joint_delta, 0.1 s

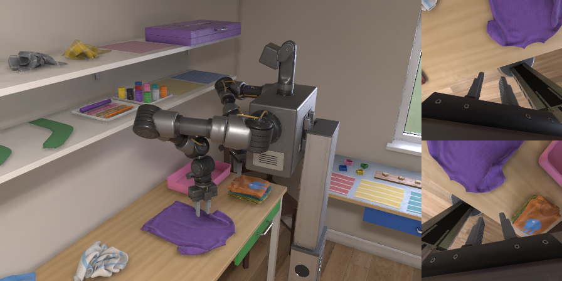R joints 88 16 -121 141 -70 -25 -13, 296 -173 279, 0 0 -100, 70 -72 0, 34. L joints 97 20 -139 144 -52 -31 -16, 290 227 279, 0 0 -100, -59 -81 0, 34. Torso joints 944. Base. Camera -304 1433 1152, 39 -84 -38, -90 -43 2

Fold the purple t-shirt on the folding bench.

R500500500499500500499500 L500501500499500501499500 B509500499
